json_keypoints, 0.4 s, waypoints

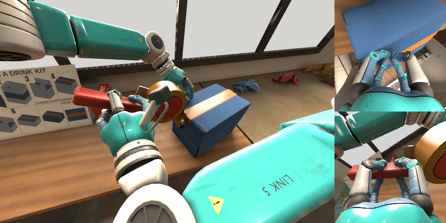R 333 126 311, 85 52 -3, 6 -16 -99, 25, tips 0 -18 122, 20 0 122, 0 20 123, -21 0 123. L 517 -36 205, -10 -64 -76, 96 -25 8, 6, tips 0 10 123, 9 0 123, 0 -10 123, -9 0 123. Base. Head 6 44. Camera 156 9 468, 72 7 -69, 10 -99 0
{"right": {"points": [231.0, 63.8, 315.0, 332.2, 129.8, 333.1, 334.7, 122.8, 288.9], "thumb": [0.0, -18.5, 122.3], "index": [20.5, 0.0, 122.3], "middle": [0.0, 19.8, 122.5], "ring": [-21.0, 0.0, 122.6]}, "left": {"points": [529.4, 40.7, 296.2, 529.7, -39.1, 205.7, 504.9, -32.6, 203.5], "thumb": [0.0, 9.5, 123.1], "index": [9.0, 0.0, 122.9], "middle": [0.0, -9.7, 123.4], "ring": [-9.3, 0.0, 123.3]}, "base": [0.0, 0.0, 0.000], "head": [0.104, 0.766]}

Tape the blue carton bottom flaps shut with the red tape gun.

{"right": {"points": [233.9, 46.5, 314.7, 331.8, 116.8, 323.2, 333.5, 111.8, 293.9], "thumb": [0.0, 11.0, 101.7], "index": [-19.3, 0.0, 89.6], "middle": [0.0, -20.0, 89.7], "ring": [19.0, 0.0, 90.6]}, "left": {"points": [529.5, 41.5, 289.7, 528.9, -38.1, 199.1, 505.0, -31.8, 197.1], "thumb": [0.0, 9.0, 123.5], "index": [32.5, 0.0, 129.5], "middle": [0.0, -9.2, 122.9], "ring": [-9.8, 0.0, 122.7]}, "base": [-0.5, 0.0, -0.001]}
